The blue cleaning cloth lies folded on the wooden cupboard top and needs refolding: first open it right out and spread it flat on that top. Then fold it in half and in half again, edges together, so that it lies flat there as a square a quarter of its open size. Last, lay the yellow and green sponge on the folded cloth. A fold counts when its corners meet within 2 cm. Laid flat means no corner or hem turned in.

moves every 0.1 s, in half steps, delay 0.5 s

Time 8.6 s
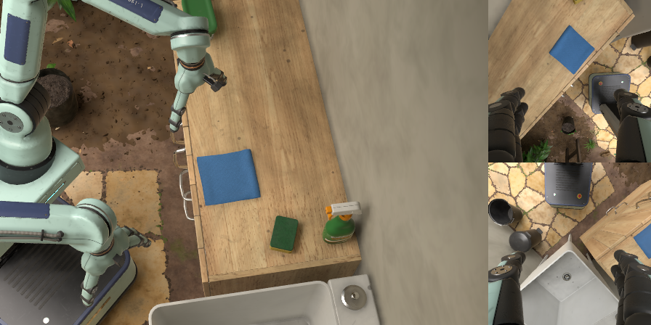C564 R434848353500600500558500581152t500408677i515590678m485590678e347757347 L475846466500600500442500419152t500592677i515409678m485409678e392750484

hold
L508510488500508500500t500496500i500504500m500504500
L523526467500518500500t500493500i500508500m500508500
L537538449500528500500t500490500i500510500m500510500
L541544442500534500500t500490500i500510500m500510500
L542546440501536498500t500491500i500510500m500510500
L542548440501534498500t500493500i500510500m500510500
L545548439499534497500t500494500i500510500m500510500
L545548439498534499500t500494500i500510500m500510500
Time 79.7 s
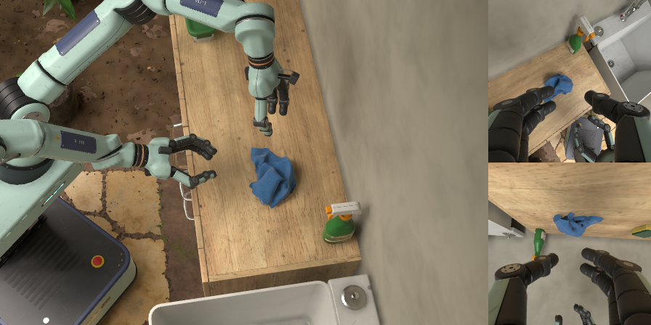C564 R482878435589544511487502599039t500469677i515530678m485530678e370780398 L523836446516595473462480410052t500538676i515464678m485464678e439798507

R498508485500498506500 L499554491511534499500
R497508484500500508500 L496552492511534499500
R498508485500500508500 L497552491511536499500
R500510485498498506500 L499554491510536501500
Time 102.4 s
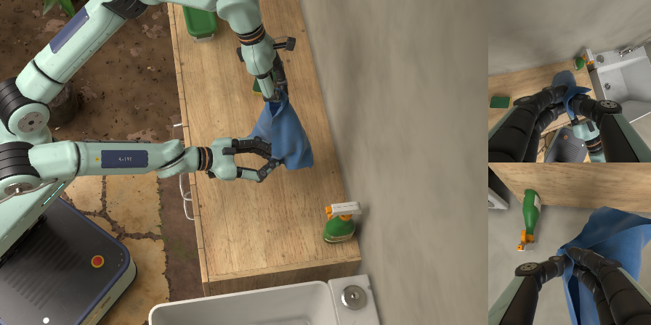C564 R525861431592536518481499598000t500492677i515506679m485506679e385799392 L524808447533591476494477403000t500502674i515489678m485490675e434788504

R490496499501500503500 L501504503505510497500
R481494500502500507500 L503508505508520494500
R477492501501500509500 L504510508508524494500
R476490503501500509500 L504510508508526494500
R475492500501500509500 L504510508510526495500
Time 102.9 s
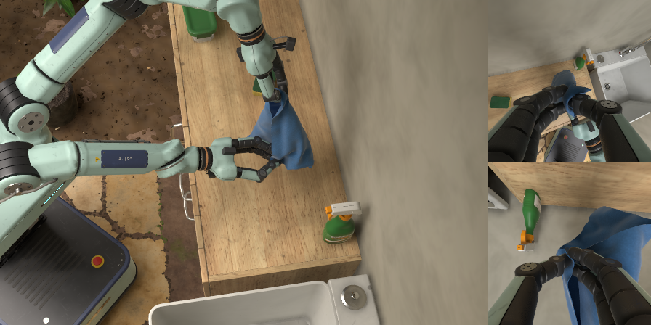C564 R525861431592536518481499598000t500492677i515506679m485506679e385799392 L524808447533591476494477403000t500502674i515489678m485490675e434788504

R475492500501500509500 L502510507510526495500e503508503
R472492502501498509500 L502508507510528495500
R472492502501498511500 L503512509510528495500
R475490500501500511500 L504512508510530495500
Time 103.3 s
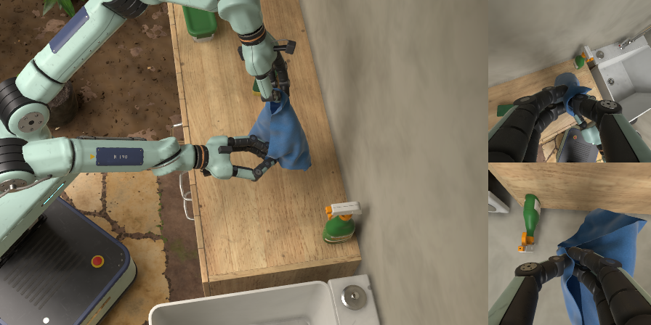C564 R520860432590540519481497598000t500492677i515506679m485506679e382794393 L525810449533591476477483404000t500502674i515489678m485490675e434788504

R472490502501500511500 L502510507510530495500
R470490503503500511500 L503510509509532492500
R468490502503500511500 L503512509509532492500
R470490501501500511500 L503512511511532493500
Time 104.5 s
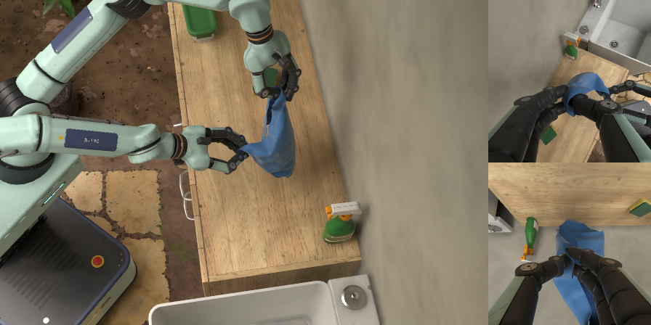C564 R502854433579557523481488597000t500492677i515506679m485506679e368778400 L528818454529592475420509440000t500502674i515490678m485490675e435791507

R476484516500498513500 L502512515511538493500e503508503
R477482514500498513500 L502512513511538493500e505510504
R478480518502500513500 L503512511511538493500
R479480519503500511500 L502512513511536493500
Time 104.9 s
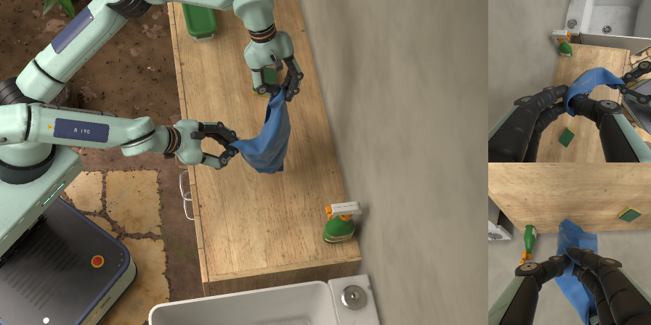C564 R496851436573564524481485597000t500492677i515506679m485506679e363776404 L528821457527593475408517465000t500502674i515490678m485490675e435792507

R481482521503498511500 L502512513509536492500
R485480520503498511500 L502510513509536492500
R485482520503498511500 L502510513509536492500
R485482520501500511500 L502510513509534492500
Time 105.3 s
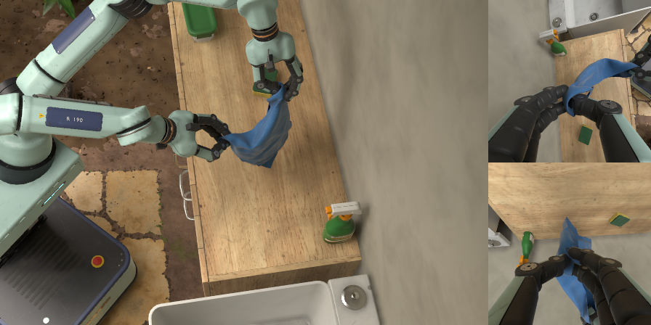C564 R491847439567570525482482597000t500492677i515506679m485506679e360775408 L529823460525593475403524493000t500502674i515490678m485490675e435793508

R485480520501500511500 L500510513509532492500e503510505
R487480521503498511500 L500510513508532494500
R487482521503498511500 L500510513508532494500
R488482519501500511500 L501508511506530494500
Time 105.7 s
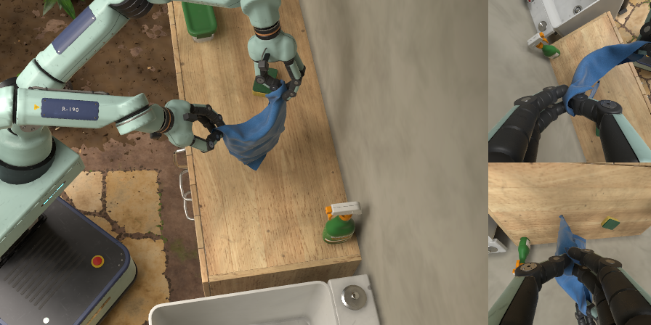C564 R487844444561575528482479596000t500492677i515506679m485506679e359775409 L530826463524594474407529521000t500502674i515490678m485490675e435794509

R488484519501500509500 L500508513506528494500
R488484519501498509500 L500508513506528494500
R488484517503498509500 L501508509506528494500
R488484517503498509500 L501506509506528494500
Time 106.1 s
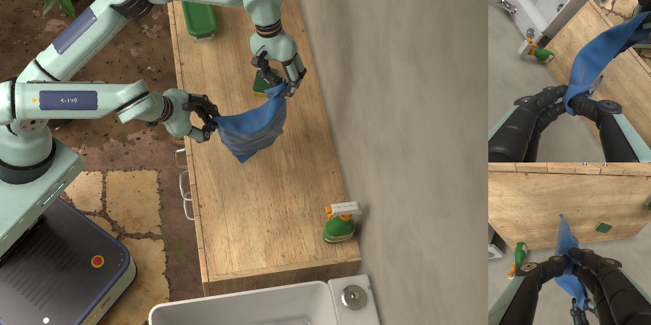C564 R484840449554579529483476596000t500492677i515506679m485506679e360776410 L530828466522594474416532544000t500502674i515490678m485490675e436795509

R488484517501500509500 L501506511506526495500
R491484516501500509500 L501506511506526495500
R491486514502498507500 L501506509506524495500
R493492508501498504500 L500504506503516497500e503508505
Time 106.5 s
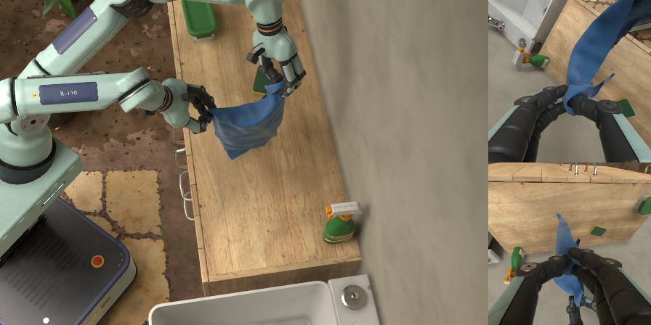C564 R482837453549582530485474595000t500492677i515506679m485506679e361778410 L530830468521594474429533562000t500502674i515490678m485490675e435795510

hold
hold
hold
hold
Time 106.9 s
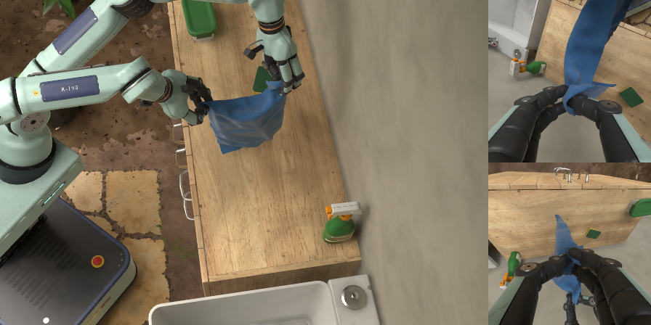C564 R479834456544584531486472595000t500492677i515506679m485506679e363780410 L530831471520595474443533575000t500502674i515490678m485489675e435795510

hold
hold
hold
hold
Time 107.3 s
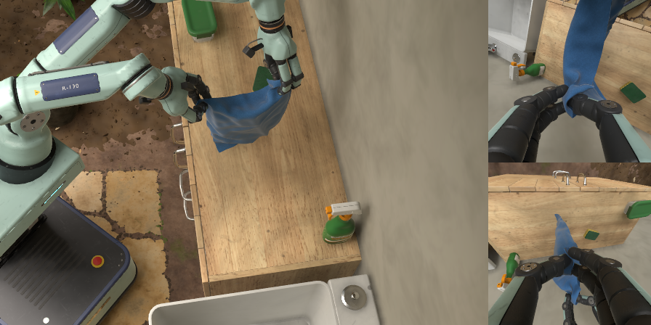C564 R479833457543585531486472595000t500492677i515506679m485506679e364780410 L530832471519594474445533577000t500502674i515490678m485489675e436796511

hold
hold
hold
hold
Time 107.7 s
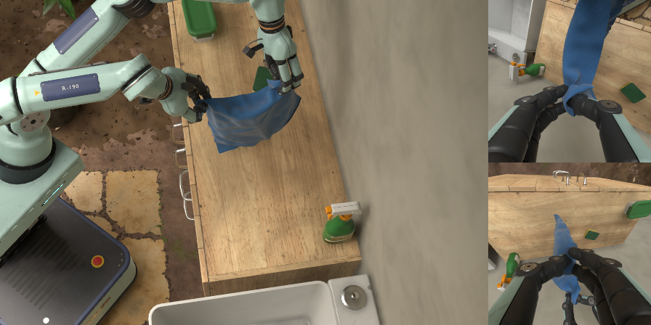C564 R479833457543585531485472595000t500492677i515506679m485506679e364780410 L530832471519594474445533577000t500502674i515490678m485489675e436796510

hold
hold
hold
hold
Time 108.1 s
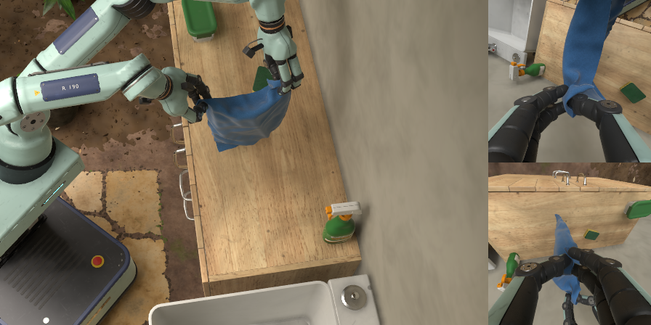C564 R479833457543585531485472595000t500492677i515506679m485506679e364780410 L530832471519594474445533577000t500502674i515490678m485489675e436796510

hold
hold
hold
hold
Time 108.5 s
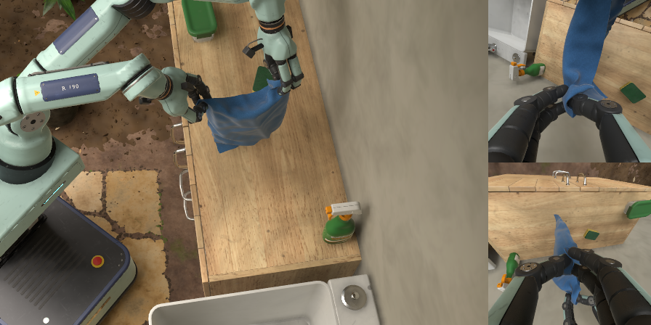C564 R479833457543585531485472595000t500492677i515506679m485506679e364780410 L530832471519594474445533577000t500502674i515490678m485489675e436796510

hold
hold
hold
hold
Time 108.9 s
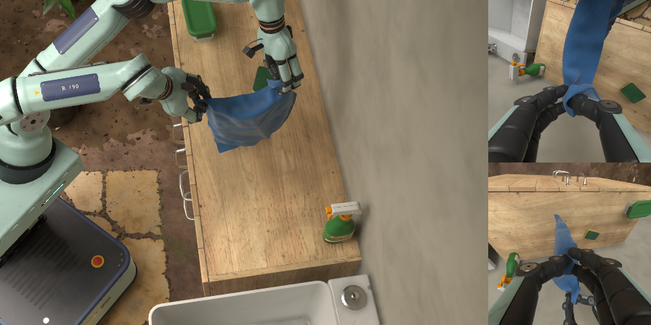C564 R479833457543585531485472595000t500492677i515506679m485506679e364780410 L530832471519594474445533577000t500502674i515490678m485489675e436796510

hold
hold
hold
hold
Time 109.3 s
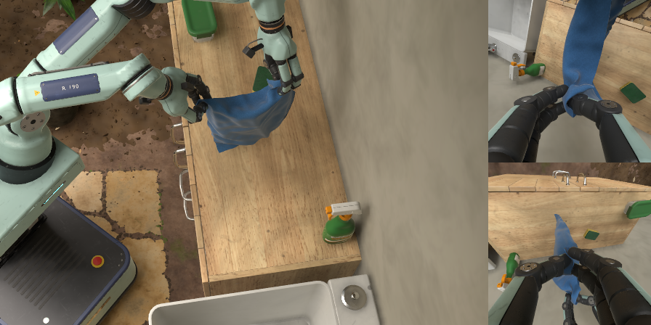C564 R479833457543585531485472595000t500492677i515506679m485506678e364780410 L530832471519594474445533577000t500502674i515490678m485489675e436796510

Rm500476487
hold
hold
hold
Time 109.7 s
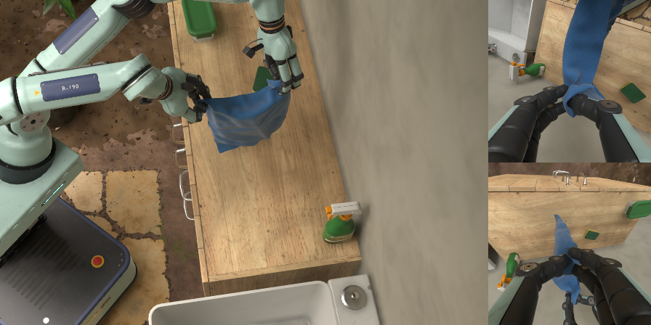C564 R479833457543585531485472595000t500492677i515506679m485506678e364780410 L530832471519594474445533577000t500502674i515490678m485489675e436796510

hold
hold
hold
hold
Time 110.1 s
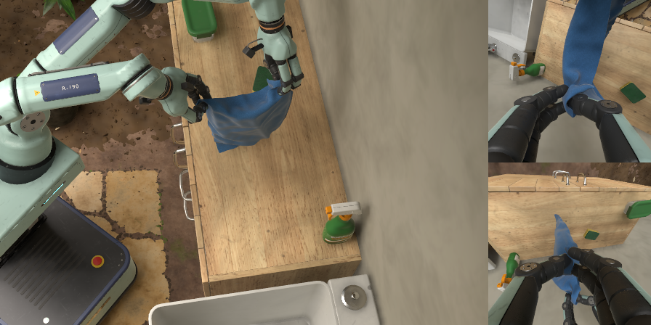C564 R479833457543585531485472595000t500492677i515506679m485506678e364780410 L530832471519594474445533577000t500502674i515490678m485489675e436796510

hold
hold
hold
hold
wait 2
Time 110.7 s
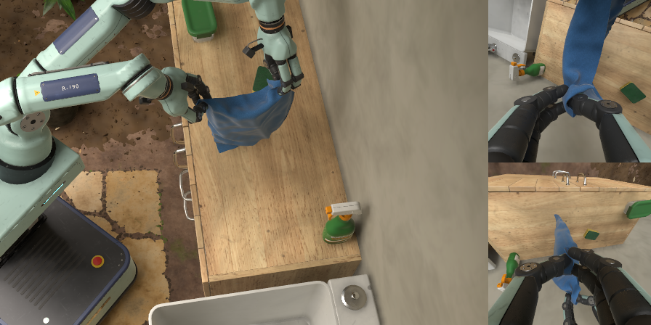C564 R479833457543585531485472595000t500492677i515506679m485506678e364780410 L530832471519594474445533577000t500502674i515490678m485489675e436796510

hold
hold
hold
hold
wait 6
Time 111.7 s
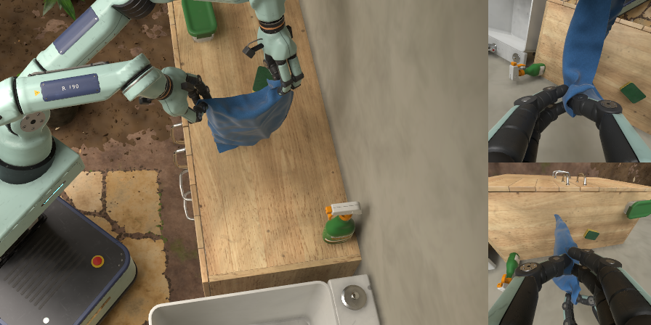C564 R479833457543585531485472595000t500492677i515506679m485506678e364780410 L530832471519594474445533577000t500502674i515490678m485489675e436796510

hold
hold
hold
hold
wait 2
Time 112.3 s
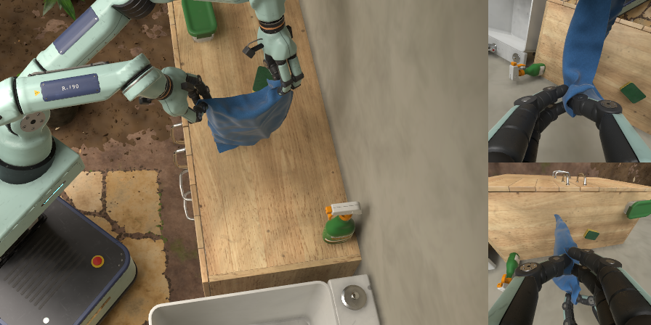C564 R479833457543585531485472595000t500492677i515506679m485506678e364780410 L530832471519594474445533577000t500502674i515490678m485489675e436796510

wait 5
R499500502 L500500500501502498500
R497500510502500501500 L498504508501510496500
R492500518 L497508516502520492500
R490500526503500499500 L495508522504526493500
R490500526503500499500 L496508520504526493500
R490500524504500499500 L496508520505526491500
R493502523504500499500 L498510520505526491500
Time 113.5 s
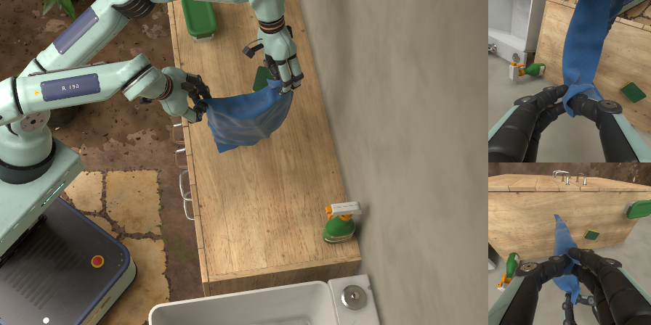C564 R479833457543585532486472595000t500492677i515506679m485506678e364780410 L530832472520594474448533579000t500502674i515490678m485489675e435797511

R492502525504498499500 L498510520502526492500
R490502524503498499500 L497510522502524492500
R490500524503500499500 L496508520505524491500e495512515
R490498526503500499500 L496508520505526491500
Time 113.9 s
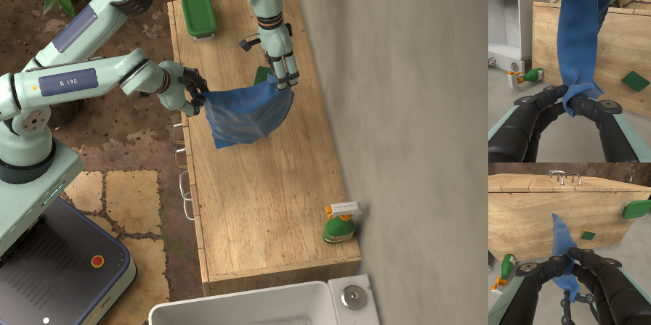C564 R477833463543584533485470594000t500492677i515506679m485506678e362780412 L529834476520594473465533588000t500502674i515490678m485489675e433797514

R492500525504500499500 L496510520504526493500
R493502523504500499500 L498510520504526493500
R490502524 L498510520504526493500
R490500526503498499500 L495508522505524491500
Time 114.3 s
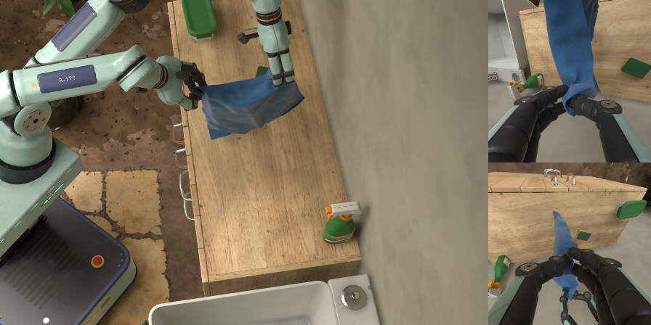C564 R475834468544583536484468593000t500492677i515506679m485506678e361780414 L529836480521594471484532593000t500502674i515490678m485489675e432799518

R492500525505498497500 L495508522505524491500
R491500522 L496508520502526492500
R491500522503500499500 L498510520502526492500
R493502523503500499500 L498510518504524493500
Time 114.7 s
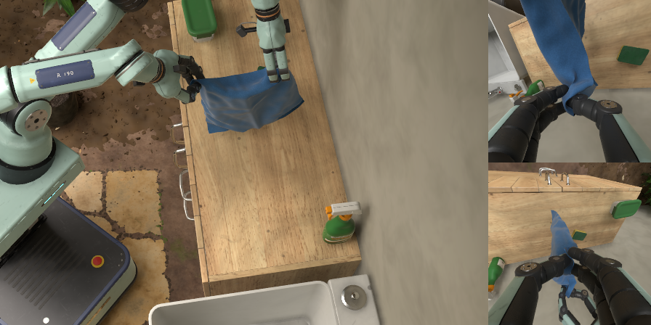C564 R473834473544581537484466593000t500492677i515506679m485506678e359780416 L528838485520593470504530595000t500502674i515490678m485489675e431801520

R495502515 L498506512504514495500
R496500505
hold
hold
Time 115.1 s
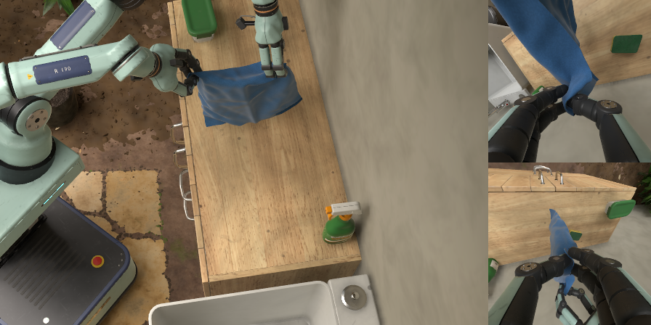C564 R472834479545580540483464592000t500492677i515506679m485506678e358780418 L528840489520593469523526594000t500502674i515490678m485489675e429802522

hold
hold
hold
L498498499500502500500
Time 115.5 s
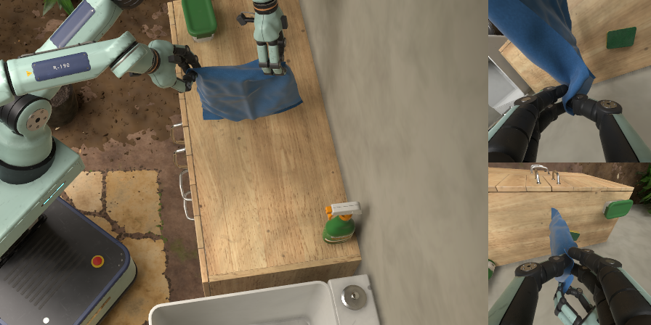C564 R471834481545579540483463591000t500492677i515506679m485506678e357780419 L527841491521593469530524592000t500502674i515490678m485489675e429802523

hold
L500500500
hold
hold
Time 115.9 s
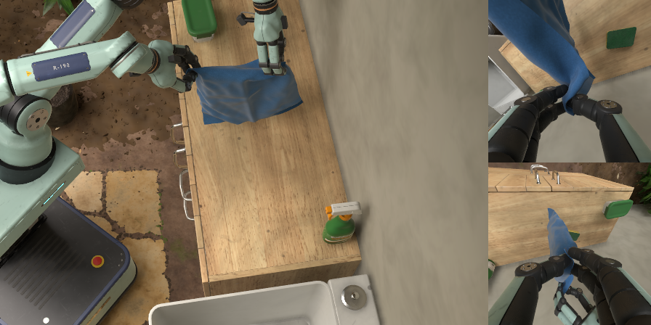C564 R471834481545579540483463591000t500492677i515506679m485506678e357780419 L528841491521593469530524592000t500502674i515490678m485489675e429802523

hold
hold
hold
hold
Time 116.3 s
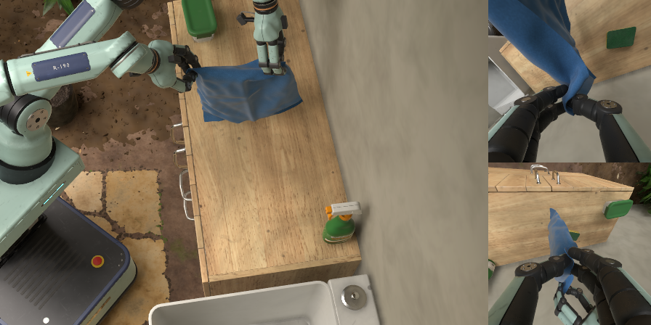C564 R471834481545579540483463591000t500492677i515506679m485506678e357780419 L527841491520593469530524592000t500502674i515490678m485489675e429802523

hold
hold
hold
hold
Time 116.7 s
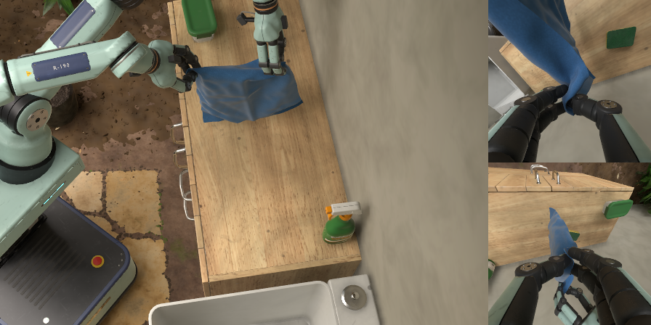C564 R471834481545579540483463591000t500492677i515506679m485506678e357780419 L527841491520593469530524592000t500502674i515490678m485489675e429802523

hold
hold
hold
hold
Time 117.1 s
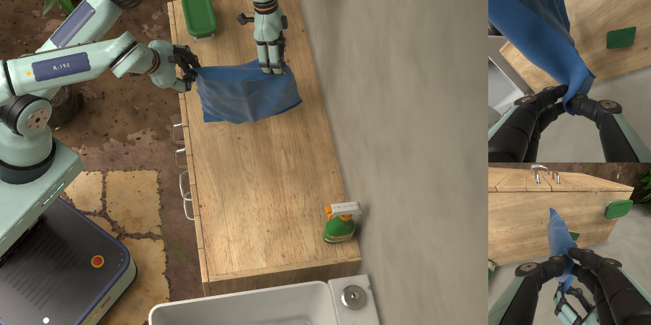C564 R471834481545579540483463591000t500492677i515506679m485506678e357780419 L527841491520593469530524592000t500502674i515490678m485489675e429802523

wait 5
R497528503 L497526501e498520514
R493556502 L496554505e493536527
R495572488 L496576505e492546533
R500568466 L496580499
R507558439 L500572479
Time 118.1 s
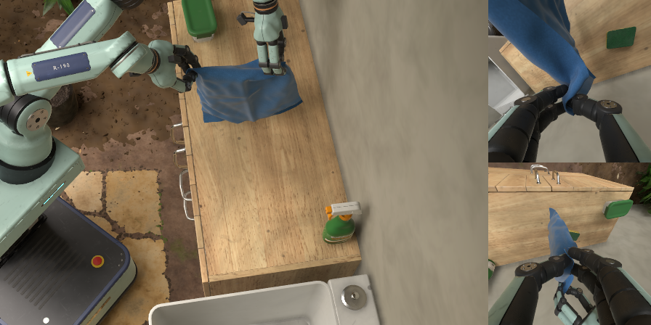C564 R471834481545579540483463591000t500492677i515506679m485506678e357780419 L527841491520593469530524592000t500502674i515490678m485489675e429802523

R511546424 L504556459
R515542419503498505500 L510544440
R514548423503496509500 L512538428e525530487
R515554425505496512500 L513538426500496500500
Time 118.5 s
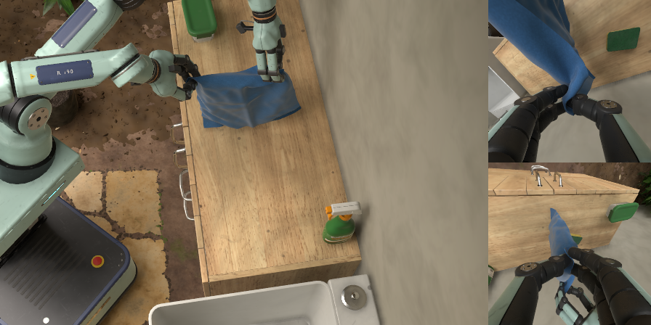C564 R470848478545580540483463591000t500492677i515506679m485506678e356780420 L527855491520593469530524592000t500502674i515490678m485489675e427810528

R514560429504496514500 L513544431499492502500
R515560431505496516500 L515548433501490504500
R515560431505494516500 L514552435501488504500
R518562430505494516500 L514554435500486506500e534532471
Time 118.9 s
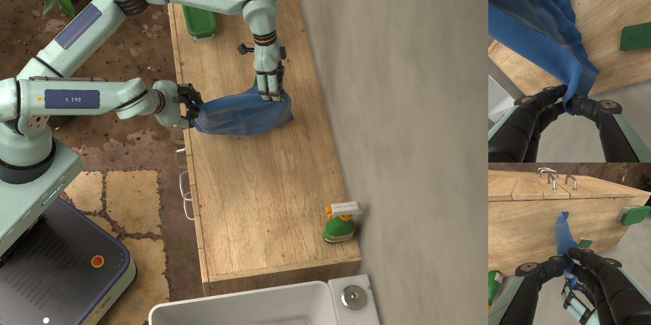C564 R473858462543580542483461591000t500492677i515506679m485506678e361778411 L529866480520593469530524592000t500502674i515490678m485489675e431816528

R515562431506494514500 L515554438500484506500e536534467
R515562433508496515500 L515554438500484506500e534536467
R515562431508496515500 L514552437501486504500
R515562431505494516500 L514552437501486504500
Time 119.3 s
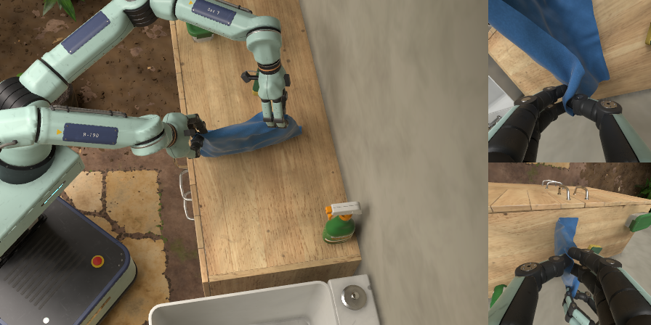C564 R476871448532583546485457589000t500492677i515506679m485506678e371783400 L532876466520594471523525594000t500502674i515490678m485489675e437822523

R515562433505494516500 L515554438501486504500
R517564434506496514500 L515554438500486506500
R517564434506496514500 L516552436500486506500
R517564434508494515500 L514550435501484504500e531534449
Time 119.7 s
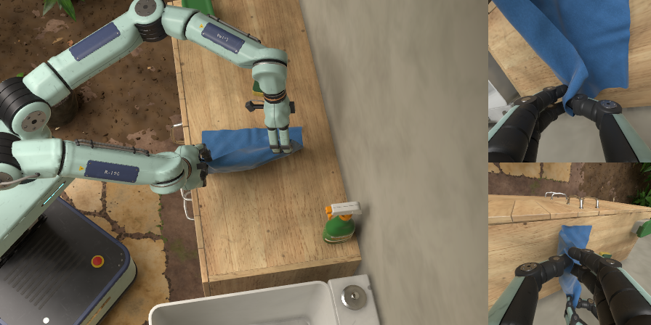C564 R479884434522583551487451586000t500492677i515506679m485506678e382792389 L535888453518595473511525596000t500502674i515490678m485490675e445829515

R515562431506496514500t500530482 L514552437501486504500e532538445
R515560433505498512500 L515550438501490504500e526536445
R513552439 L514544442501492503500
R510546449502498501500 L511536451
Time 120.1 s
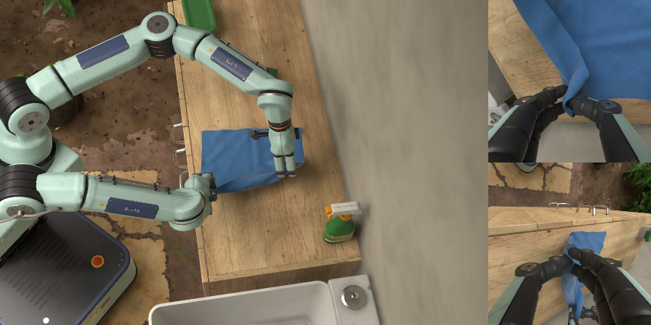C564 R482897420510583555489446584000t500492677i515506679m485506678e392808378 L538899440517595475500525597000t500502674i515490678m485490675e452834505

R508528463 L509522465
R504516480501500498500 L505510483
L502504494
hold
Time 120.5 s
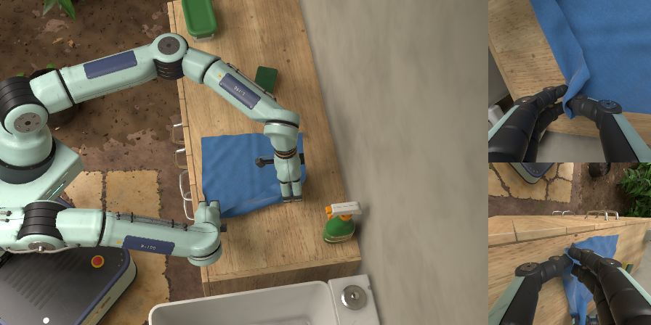C564 R485910406502582558492443582000t500492677i515506679m485506678e398829367 L541910426515596477491524597000t500502674i515490678m485490675e458842493

hold
hold
hold
hold
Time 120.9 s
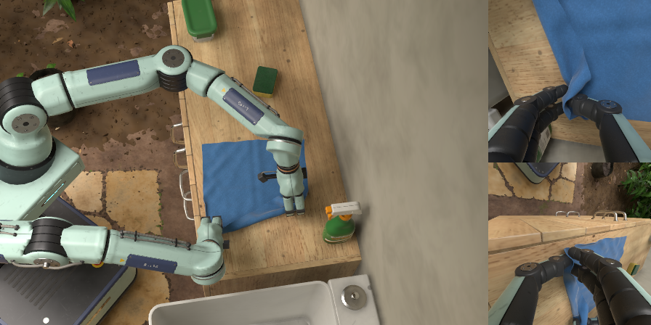C564 R486914401502581558491442581000t500492677i515506679m485506678e399835364 L543913422516596478490524597000t500502674i515490678m485490675e459843489

hold
hold
hold
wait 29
Lt500481489i500520490m500512495
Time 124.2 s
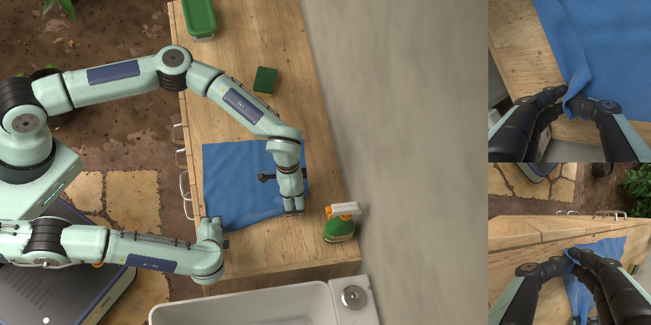C564 R486914401502581558491442581000t500492677i515506679m485506678e399834364 L543913422516596478490524597000t500502674i515490678m485490675e459843489

Lt500498497i500506496m500501499
Lt500516502i500492499m500491502
Lt500521503i500488500m500488503
Lt500522503i500487501m500488503
Lt500510501i500493501m500494501
Li500498500
Lt500499500
L500500492504494499500
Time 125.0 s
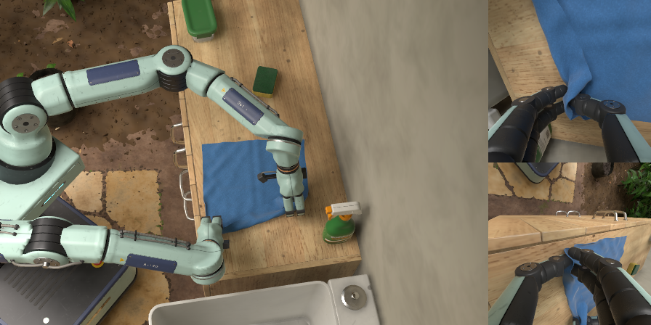C564 R486914401502581558491442581000t500492677i515506679m485506678e399834364 L543913422516596478490524597008t500515676i515484677m485483677e459843489

L506502481510486495500
L507504471513484493500
L510504469513486493500
L510502469508490496500
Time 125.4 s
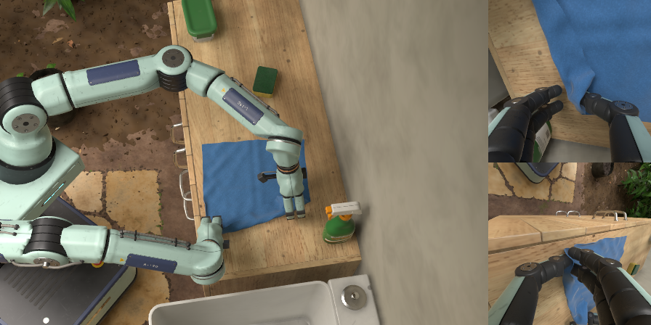C564 R486914401502581558491442581000t500492677i515506679m485506678e399834364 L543913422516596478490524597025t500525677i515477678m485477678e459843489

L510500468
L510500469e508510467
L510500469
L510500468
